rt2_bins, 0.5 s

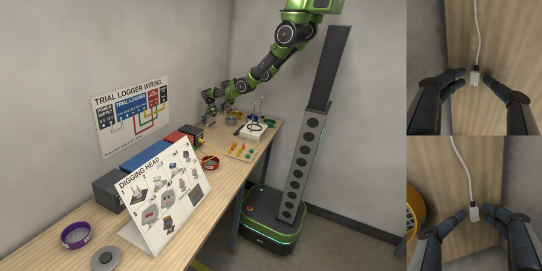R 612 -217 23, 26 0 -97, 96 4 26, 30, tips 0 -24 146, 12 23 146, -12 23 146. L 600 107 23, 26 2 -97, -97 -3 -26, 29, tips 0 24 146, 12 -23 146, -12 -23 147. Base. Camera -207 1487 766, 46 -75 -47, -84 -54 4

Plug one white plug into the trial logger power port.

0 128 128 127 128 128 128 209 128 132 127 128 124 128 128 125 128 128 128 127 128 128 128 211 128 125 129 128 132 128 128 132 128 128 128 128
